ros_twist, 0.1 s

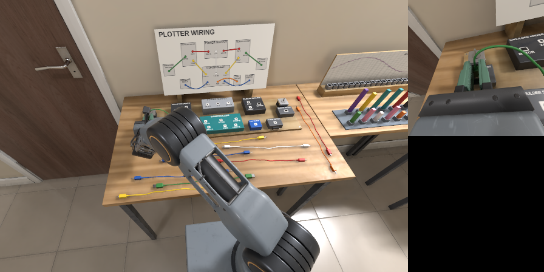R 629 327 69, 98 0 -21, 0 -100 -1, 14. Base. Head -7 52. Camera 14 158 693, 62 -7 -78, -11 -99 0

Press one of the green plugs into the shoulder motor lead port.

twist: {linear: {x: -0.001, y: 0.000, z: -0.030}, angular: {x: 0.01, y: 0.06, z: -0.01}}
gripper: {position: 0.000}
cmd_vel: {linear: {x: 0.000, y: 0.000}, angular: {z: 0.00}}
head: {pan: 0.00, tilt: 0.00}
